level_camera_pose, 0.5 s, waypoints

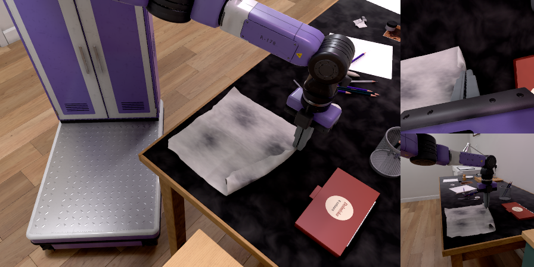R 259 660 523, 0 100 0, 73 0 -68, 2. Camera 1436, 1 77 64, 100 -1 0
R565665381500600500573500432002

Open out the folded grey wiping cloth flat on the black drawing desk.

R564665381500600500573500432032
